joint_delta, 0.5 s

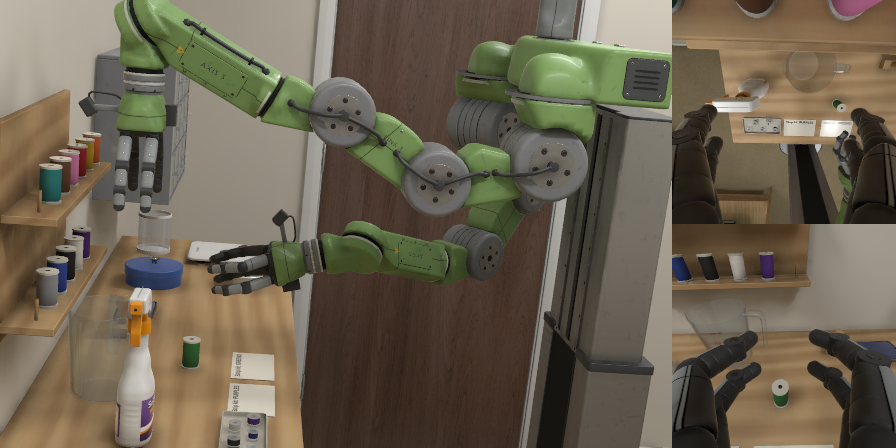R joints -39 -44 74 75 111 56 -51, 561 -9 171, 97 0 -26, 0 -100 0, 50, tips 18 -33 147, 18 33 147, -18 33 147, -18 -33 146. L joints 0 76 33 8 109 160 -161, 681 198 345, 0 0 -100, 0 -100 0, 126, tips 18 74 147, 18 -74 147, -18 -74 147, -18 74 147. Torso joints 758. Camera 513 1652 645, -9 -97 -22, -99 7 9

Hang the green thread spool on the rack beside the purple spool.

R473537393471413467645501t500500500i500500500m500500500r500500500
